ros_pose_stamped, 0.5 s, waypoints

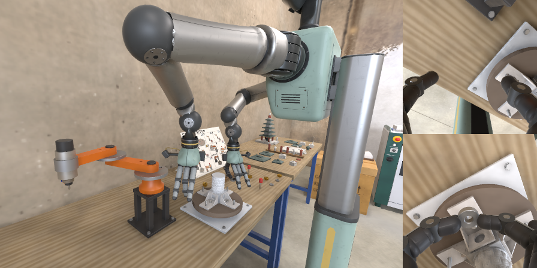R 291 34 110, -8 3 -100, -91 40 9, 16, tips 0 -19 129, 23 89 140, 0 15 131, -23 79 145. L 304 331 179, 0 0 -100, 52 -85 0, 74, tips 0 47 145, 23 -101 131, 0 -45 146, -23 -101 131. Base. Camera -129 801 496, 62 -76 -19, -77 -64 4
right_pose: {position: {x: 0.2914, y: 0.0338, z: 0.1096}, orientation: {x: 0.548, y: -0.835, z: -0.036, w: 0.026}}
right_gripper: {position: 0.0159}
right_thumb: {thumb_x: 0.0000, thumb_y: -0.0186, thumb_z: 0.1290}
right_index: {index_x: 0.0230, index_y: 0.0887, index_z: 0.1402}
right_middle: {middle_x: 0.0000, middle_y: 0.0150, middle_z: 0.1305}
right_ring: {ring_x: -0.0230, ring_y: 0.0790, ring_z: 0.1449}
left_pose: {position: {x: 0.3040, y: 0.3309, z: 0.1794}, orientation: {x: -0.963, y: -0.270, z: 0.000, w: 0.000}}
left_gripper: {position: 0.0736}
left_thumb: {thumb_x: 0.0000, thumb_y: 0.0466, thumb_z: 0.1448}
left_index: {index_x: 0.0230, index_y: -0.1007, index_z: 0.1309}
left_middle: {middle_x: 0.0000, middle_y: -0.0447, middle_z: 0.1463}
left_ring: {ring_x: -0.0230, ring_y: -0.1006, ring_z: 0.1310}
base: {forward: 0.0000, left: 0.0000, turn_left: 0.000}

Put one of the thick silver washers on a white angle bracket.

right_pose: {position: {x: 0.3029, y: 0.0542, z: 0.0881}, orientation: {x: 0.572, y: -0.819, z: -0.037, w: 0.025}}
right_gripper: {position: 0.0011}
right_thumb: {thumb_x: 0.0000, thumb_y: -0.0076, thumb_z: 0.1230}
right_index: {index_x: 0.0230, index_y: 0.0892, index_z: 0.1398}
right_middle: {middle_x: 0.0000, middle_y: -0.0033, middle_z: 0.1196}
right_ring: {ring_x: -0.0230, ring_y: 0.0777, ring_z: 0.1450}
left_pose: {position: {x: 0.3041, y: 0.3303, z: 0.1796}, orientation: {x: -0.963, y: -0.270, z: 0.000, w: 0.000}}
left_gripper: {position: 0.0748}
left_thumb: {thumb_x: 0.0000, thumb_y: 0.0470, thumb_z: 0.1448}
left_index: {index_x: 0.0230, index_y: -0.1036, index_z: 0.1280}
left_middle: {middle_x: 0.0000, middle_y: -0.0441, middle_z: 0.1463}
left_ring: {ring_x: -0.0230, ring_y: -0.1028, ring_z: 0.1289}
base: {forward: 0.0000, left: -0.0001, turn_left: 0.000}
